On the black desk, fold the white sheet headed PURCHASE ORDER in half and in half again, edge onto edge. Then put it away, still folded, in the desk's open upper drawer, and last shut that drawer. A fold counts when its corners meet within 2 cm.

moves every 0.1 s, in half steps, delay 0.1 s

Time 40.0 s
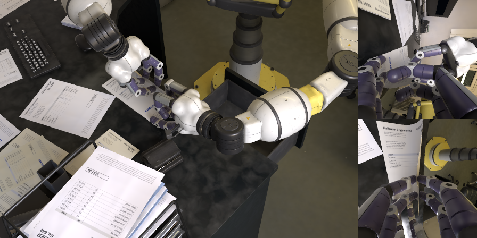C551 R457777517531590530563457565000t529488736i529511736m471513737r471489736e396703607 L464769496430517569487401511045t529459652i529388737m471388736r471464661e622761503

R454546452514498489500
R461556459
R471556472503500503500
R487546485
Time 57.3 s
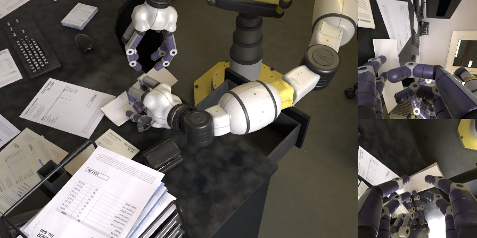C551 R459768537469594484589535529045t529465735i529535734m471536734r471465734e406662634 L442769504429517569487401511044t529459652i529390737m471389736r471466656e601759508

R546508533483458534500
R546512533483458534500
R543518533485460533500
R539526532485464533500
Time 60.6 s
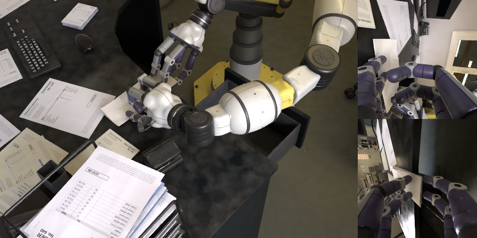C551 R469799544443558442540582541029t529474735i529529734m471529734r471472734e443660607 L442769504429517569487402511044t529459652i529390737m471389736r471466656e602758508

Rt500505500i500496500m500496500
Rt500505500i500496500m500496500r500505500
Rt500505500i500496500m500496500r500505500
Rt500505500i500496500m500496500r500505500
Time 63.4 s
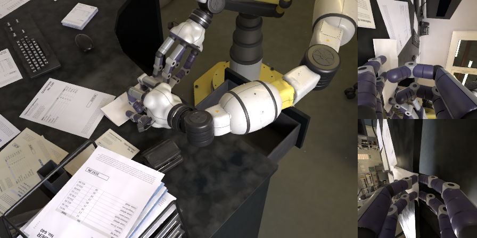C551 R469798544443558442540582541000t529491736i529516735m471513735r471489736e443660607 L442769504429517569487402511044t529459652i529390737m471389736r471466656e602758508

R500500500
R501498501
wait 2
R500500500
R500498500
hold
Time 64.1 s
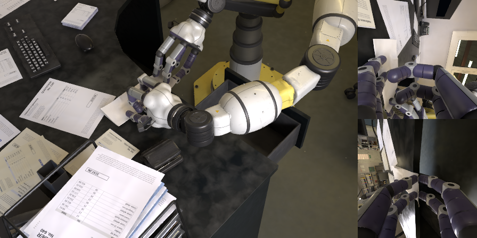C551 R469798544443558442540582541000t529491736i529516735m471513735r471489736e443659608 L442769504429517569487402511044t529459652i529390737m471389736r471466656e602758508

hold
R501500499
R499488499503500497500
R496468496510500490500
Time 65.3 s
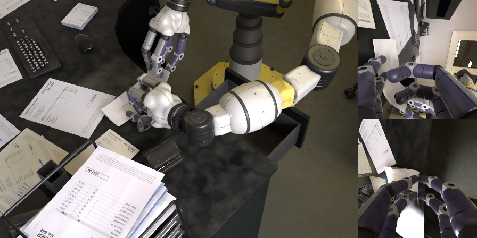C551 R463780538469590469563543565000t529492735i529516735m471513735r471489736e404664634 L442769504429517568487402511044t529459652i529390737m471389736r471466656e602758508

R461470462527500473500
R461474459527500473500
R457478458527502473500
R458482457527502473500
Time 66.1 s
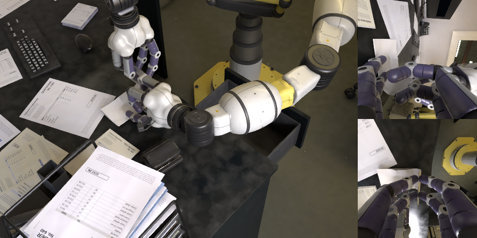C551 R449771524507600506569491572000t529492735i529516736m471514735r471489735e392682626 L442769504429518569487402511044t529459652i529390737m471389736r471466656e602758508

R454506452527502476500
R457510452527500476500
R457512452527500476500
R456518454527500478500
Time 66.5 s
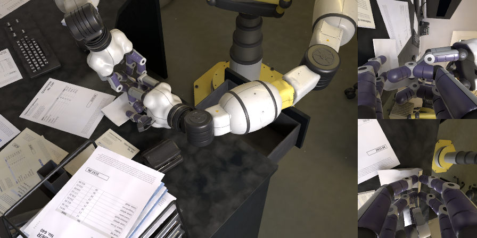C551 R440771514528592527564461566000t529492735i529517736m471514735r471489735e397698608 L442769504429518569487402511044t529459652i529390737m471389736r471466656e602758508

R456526454522500483500
R456534451514500491500
R451542450508500497500
R460548458e566544436
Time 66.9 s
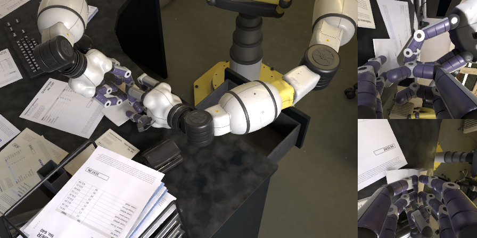C551 R432775506538585536559447561000t529492735i529517736m471514735r471489735e406710595 L442769504429518569487402511044t529459652i529390737m471389736r471466656e602758508

R468554466501498504500e564526448
R477550472e559520457
R483544478e543516470
R487542485e524516484
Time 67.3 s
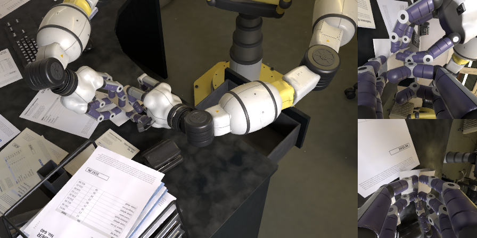C551 R425786499539584538558445560000t529492735i529517736m471514735r471489735e421720582 L442769504429517569487402511044t529459652i529390737m471389736r471466656e602758508

R493536493e503510497
R496528496
R500514497
R500506497
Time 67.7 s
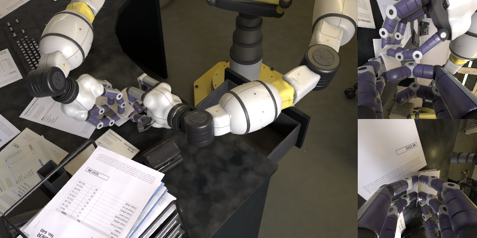C551 R424791498538585538559447561000t529492735i529517736m471514735r471489735e422723581 L442769504429517569487402511044t529459652i529390737m471389736r471466656e602758508

hold
hold
hold
R497508500
R497516500 L500506497
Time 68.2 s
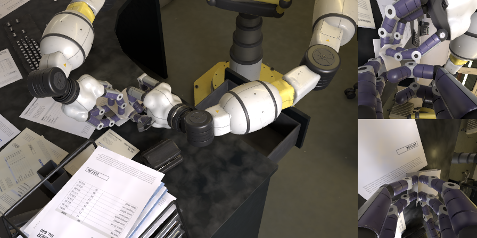C551 R424792498537585538559447561000t529492735i529517736m471514735r471489735e421723581 L442769504429517569487402511044t529459652i529390737m471389736r471466656e602758508

R497514500 L501496490
L507486482
R500504500 L525482463
L543484453
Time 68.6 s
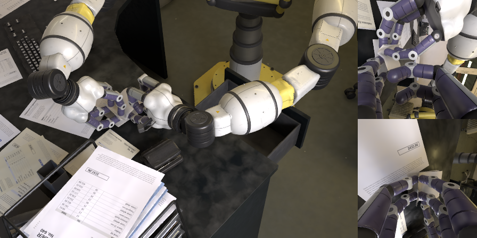C551 R424793498537585538559447561000t529492735i529517736m471514735r471490735e421723581 L444767500429517569487402511050t529459652i529384735m471384735r471466656e601757508

L541484467500496500500
hold
hold
R500504500 L497502503501500501500
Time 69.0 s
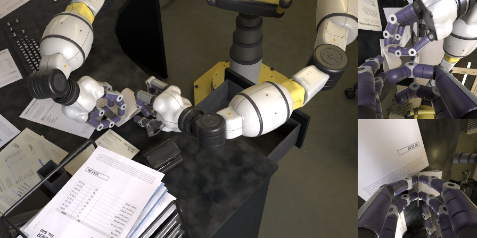C551 R424793498537585538559447561000t529492735i529517736m471514735r471490735e421723581 L449765496428518567486402511051t529459652i529383735m471383734r471466656e607757506

hold
hold
hold
R500500500 L500500500
hold
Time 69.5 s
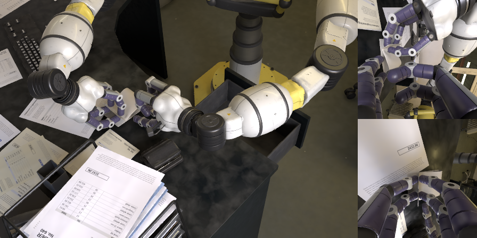C551 R424793498537585538559447561000t529492735i529517736m471514735r471490735e421723581 L449765496428517567487401510051t529459652i529383735m471383734r471466656e607757506

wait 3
R501502499 L517484511504492501500
R503504500 L533468524509484503500
R504504499t500514494 L548456528511476503500
L548454533514472503500
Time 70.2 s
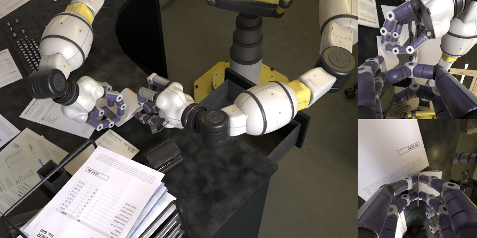C551 R424793498537585538559447561000t529492735i529517736m471514735r471490735e421723581 L453761499423514563487401506051t529459652i529383735m471383734r471466656e624759502

L533462543516476504500
L508478552513482504500
L485506553
L479528544504498501500
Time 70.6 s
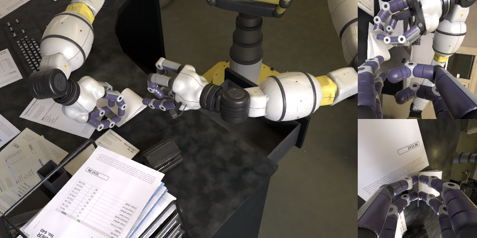C551 R424793498537585538559447561000t529492735i529517736m471514735r471490735e421723581 L457754506415509551488401497051t529459652i529383735m471383734r471466656e640760501

L488546527e497526503
R500504500 L500552517e507532504
L509544508e513528504
L510538507
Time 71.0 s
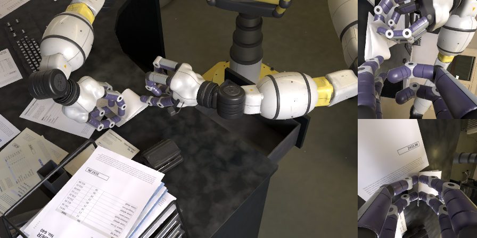C551 R424793498537585538559447561000t529492735i529517736m471514735r471490735e421723581 L455763513414507550489401495051t529459652i529383735m471383734r471466656e641766501

L507528504
L503520503
L499496501
L496472504
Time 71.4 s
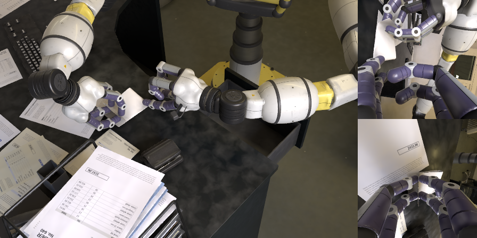C551 R424793498537585538559447561000t529492735i529517736m471514735r471490735e421723581 L456767514414507550489401495047t529459652i529387736m471383734r471466656e642769502

L475466520
L452480537
L458512537
L482532521
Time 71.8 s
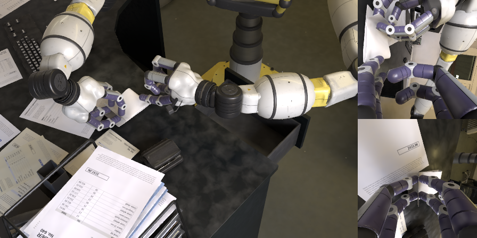C551 R424793498537585538559447561000t529492735i529517736m471514735r471490735e421723581 L450762519414507551489401495051t529459652i529383735m471383734r471466656e636766502

L501534504
R500504500 L501520501
L500492503e503488497
L496472504
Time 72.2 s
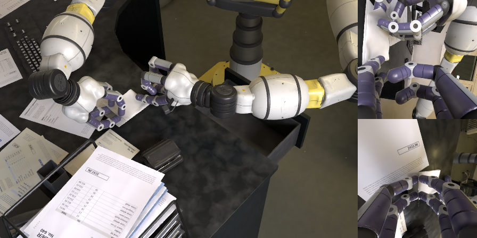C551 R424793498537585538559447561000t529492735i529517736m471514735r471490735e421723581 L449767520414507550489401495048t529459652i529386736m471383734r471466656e637768502

L471468522
L445482542
L452512543
L481532526
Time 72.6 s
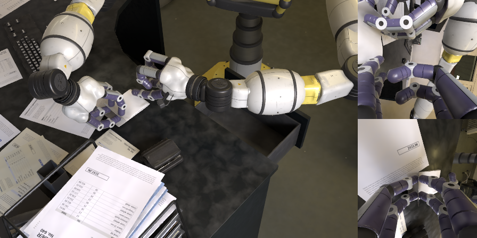C551 R424793498537585538559447561000t529492735i529517736m471514735r471490735e421723581 L444762525414507551489401495051t529459652i529383735m471383734r471466656e632765502

L500534506
L501520501
L501492501
L499470501
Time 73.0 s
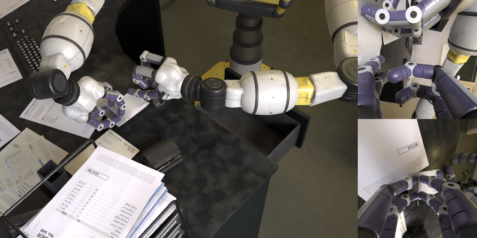C551 R424793498537585538559447561000t529492735i529517736m471514735r471490735e421723581 L441767528414507550489401495048t529459652i529386736m471383734r471466656e630768502

L499468501
hold
hold
hold
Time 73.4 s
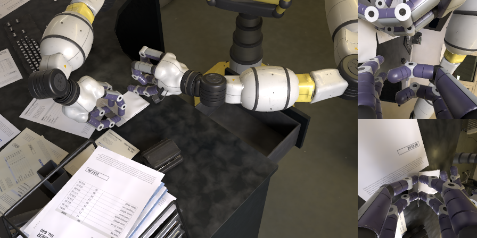C551 R424793498537585538559447561000t529492735i529517736m471514735r471490735e421723581 L441763528414507551488401495051t529459652i529383735m471383734r471466656e630765502

L514478486
R501504501 L529458470499502501500e523468494
R511504511 L552452450496506499500e530460493
R526504525 L566464438491514497500e527466495
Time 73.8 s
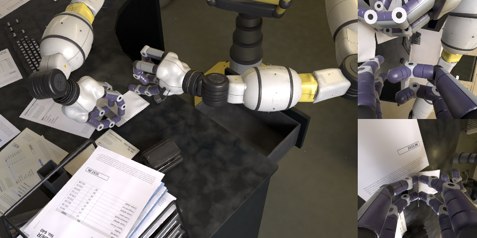C551 R424793499537585538559447561000t529492735i529517736m471514735r471490735e419722582 L445757524414507551489401495051t529459652i529383735m471383734r471466656e634761501

R539504538 L576474428491518497500e520474497
R547504549 L577478427490520499500
R550504555 L577480427490520499500
R550504555 L574482430490520499500
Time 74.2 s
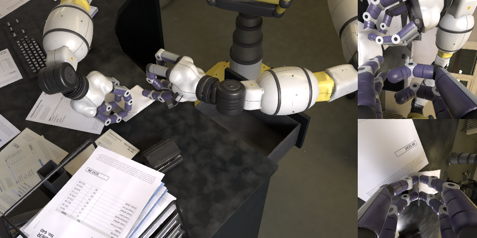C551 R432793506536585538560448561000t529492735i529517736m471514735r471490735e408710593 L461752511420512559488401503051t529459652i529383735m471383734r471466656e638756501

R550504555 L568482433491520497500
R552504553 L557482441491518497500e470470499
R547504549 L524484456493514499500e456468502
R542504543 L497486469496510499500
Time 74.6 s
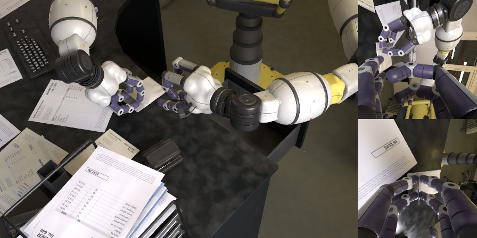C551 R442793517536586537560449561000t529492735i529517736m471514735r471490735e401703602 L474748498427516567487401510051t529459652i529383735m471383734r471466656e636751501

R532504536e485484521 L484492485
R523502528
R516498515
R507492507
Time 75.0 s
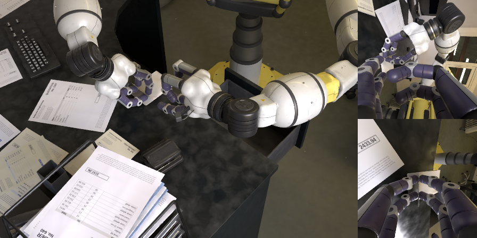C551 R449793523536585537560448561000t529492735i529517736m471514735r471490735e399699606 L473747495430517569487402511051t529459652i529383735m471383734r471466656e630749501

R501492501
hold
hold
R500500500
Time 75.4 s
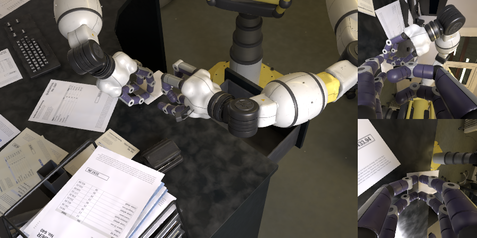C551 R449792524537585538559447561000t529492735i529517736m471514735r471490735e399699606 L473747495430517569487402511051t529459652i529383735m471383734r471466656e630749501

hold
hold
hold
L501502501
hold
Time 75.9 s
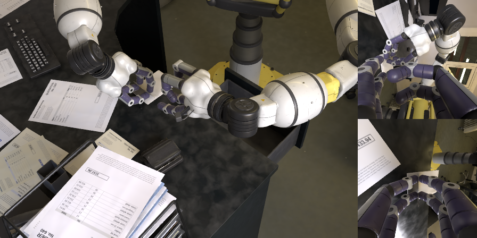C551 R449792524537585538559447561000t529492735i529517736m471514735r471490735e399699606 L473747495430517569487402511051t529459652i529383735m471383734r471466656e630749501

hold
hold
R499498499t500510495i500483492m500485493r500515493
R496496496t500495498i500497496m500499497r500499497
R494494494t500481499i500513498m500515499r500481499
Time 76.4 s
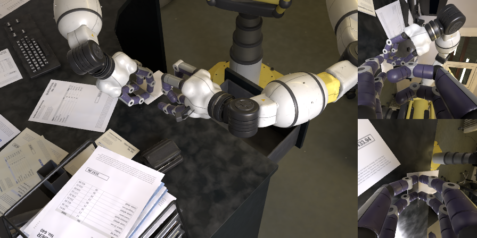C551 R449792523537585538559447561000t529492735i529517736m471514735r471490735e399699606 L473747495430517569487402511051t529459652i529383735m471383734r471466656e630750501

R494494494t500476500i500519500m500521500r500475500
R494492494t500478501i500519502m500521502r500477502
R494492494m500510501r500489501
R490482490i500503500m500503500
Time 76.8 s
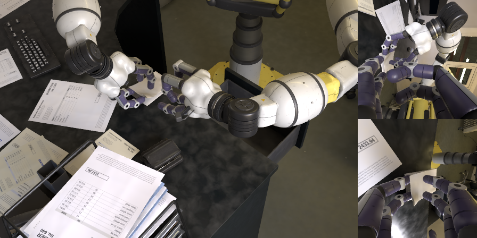C551 R448790522537585538559447561041t529467734i529534735m471534735r471466735e399699605 L473747495430517569487402511051t529459652i529383735m471383734r471466656e630750501

R484468485t500497501
R480448478t500499500
R481434479499500501500t500501500
R493420493493500507500e519450513
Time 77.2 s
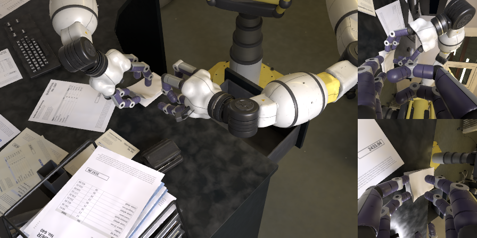C551 R444782519537585537559447561046t529463735i529535735m471535735r471465735e402698604 L473747495430517569487402511051t529459652i529383735m471383734r471466656e630749501

R509412511486500517500
R524424529472500529500
R532456542465498536500e477404604 L497498503
R536476549459498539500e470418611 L480504517
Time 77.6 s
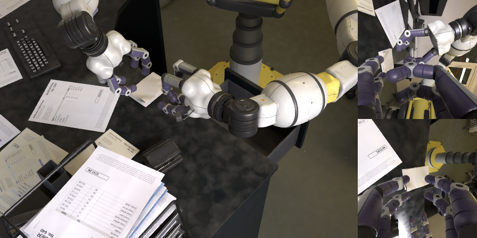C551 R446768521525593526566464566045t529465735i529535735m471535735r471465735e402680617 L473747495429517569487402511051t529459652i529383735m471383734r471466656e630749501

R539482549458500540500e483422606 L461502537
R542484549458500537500e505416598 L441502560
R546492550459500536500e511430583 L432502570
R552500550459498536500e515446562 L432502567
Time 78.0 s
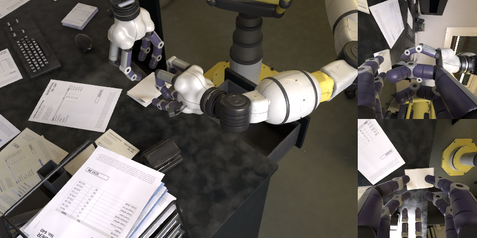C551 R453765530496600497570505571045t529465735i529535735m471535735r471465735e402663637 L464747504430517569487401511051t529459652i529383735m471383734r471466656e624750502

R556508549462498536500e523458539 L438504557
R564512549461498537500e533466512 L451502547
R567516546461500537500e547472487 L464502537
R566524544462500536500e577460469 L479502519
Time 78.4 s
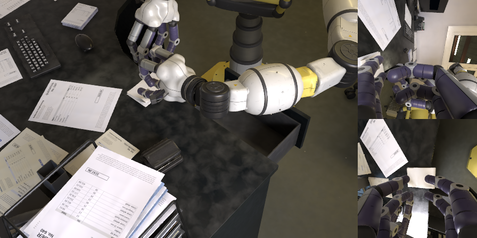C551 R463766538469589468563545564045t529465735i529535735m471535735r471465735e409655641 L452748516430517569487402512051t529459652i529383735m471383734r471466656e618750503

R561532540466500534500e613448459
R550544535472500529500e627452450 L501498499
R537556531478500526500
R523554522485500519500
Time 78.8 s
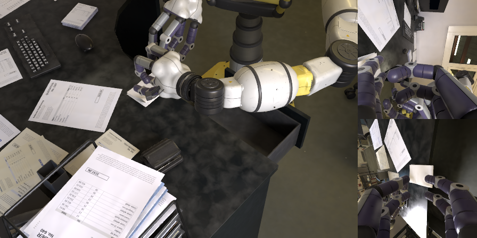C551 R473771545451571449550571550045t529465735i529535735m471535735r471465735e428647634 L451748517430517569487401511051t529459652i529383735m471383734r471466656e618750503

R519546518489498511500
R509526508496500504500
R501510504
hold
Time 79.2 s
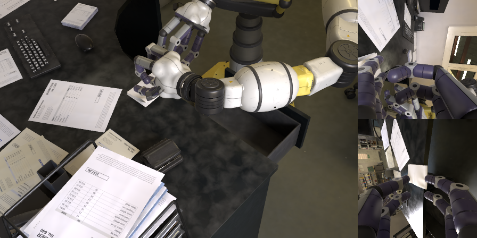C551 R476780548444559442542581542045t529465735i529535735m471535735r471465735e446646624 L451748517430517569487402511051t529459652i529383735m471383734r471466656e618750503

hold
L502518516500498500500
L503536528500496500500
L503552531500494500500
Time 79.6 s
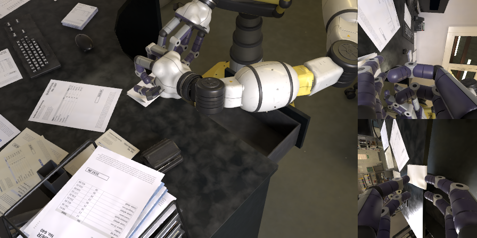C551 R476780548444560443542580543045t529465735i529535735m471535735r471465735e445646624 L451749518429518569487402512051t529459652i529383735m471383734r471466656e619750503

L503556523
L503556511500498500500
L501552504
L501542499500500500500
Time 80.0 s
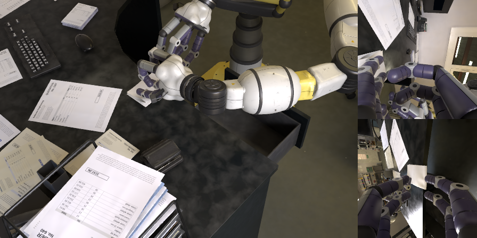C551 R476780548444560443542580543045t529465735i529535735m471535735r471465735e445646624 L451760523427518566486402511051t529459652i529383735m471383734r471466656e624757502

L500534500e504512501
L500526500
L501520501
L504514504
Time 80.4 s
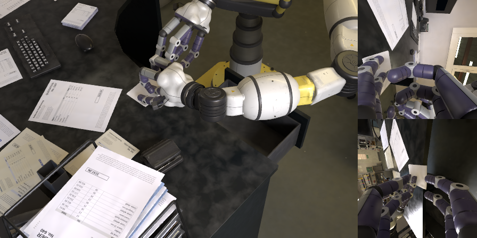C551 R476780548444560443542580543045t529465735i529535735m471535735r471465735e445646624 L451767523427517566487401511050t529459652i529384735m471384735r471466656e625761502

R500504500 L507508510499502499500
R499520499499500501500 L511506514500504500500
R496540496e522514469 L511506514501504499500
R494558494497498503500 L511506511501504499500
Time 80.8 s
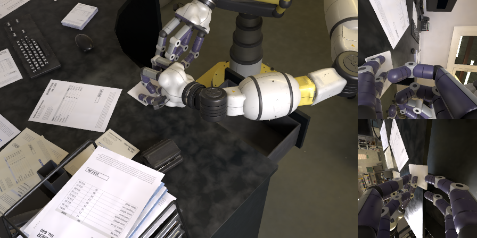C551 R476781548444560443542580543045t529465735i529535735m471535735r471465735e445646623 L453768525428518567487402512047t529459652i529387736m471387736r471466656e626762502

R493566496497498503500 L510504513501504499500
R496566499 L507504510
R494558497e525532454 L503506506501502499500
R491538492e514520474
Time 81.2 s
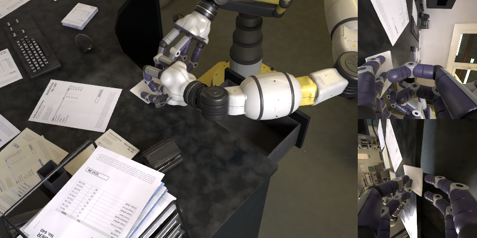C551 R475794547443558442541581542045t529465735i529535735m471535735r471465735e450653612 L455768526429518568487402512047t529459652i529387736m471387736r471466656e627762502

R486520486500500500500e497514486
R484508485e472516492
R487502487e465518493
R493502493e473514496
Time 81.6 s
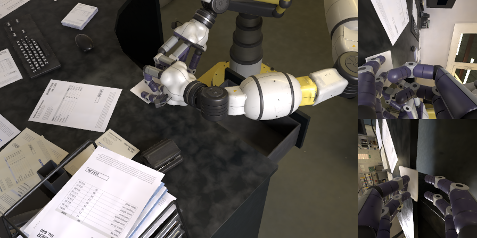C551 R473799545443558442540582541045t529465735i529535735m471535735r471465735e451656608 L455768527429518569487402512047t529459652i529387736m471387736r471466656e627762502

Re490506499
hold
hold
Rt500505500i500495500m500495500r500506500 Lt500501499
R500498500
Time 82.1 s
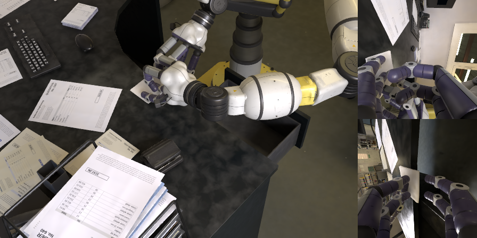C551 R472799544443558442541581542044t529465735i529535735m471535735r471465735e448658607 L455768527429518569487402512047t529459652i529387736m471387736r471466656e627762502

Rt500505500i500495500m500495500
R500498500t500505500i500495500m500495500r500506500
R500498500t500505500i500495500m500495500r500505500
R500496500t500505500i500495500m500495500r500506500
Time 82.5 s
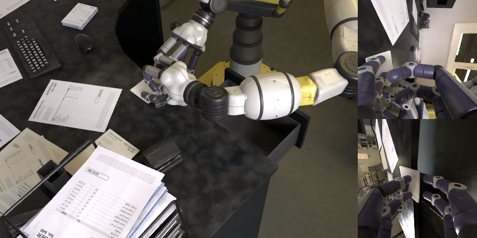C551 R472799544443558442541581542031t529472735i529529735m471529735r471472735e447658607 L455768527429518569487402512048t529460651i529387736m471387736r471466656e627762502

R500496500t500505500i500495500m500495500r500506500
R500498500t500505500i500495500m500495500r500506500
R500498500499500501500t500505500i500495500m500495500r500506500
Rt500505500i500495500m500495500r500506500
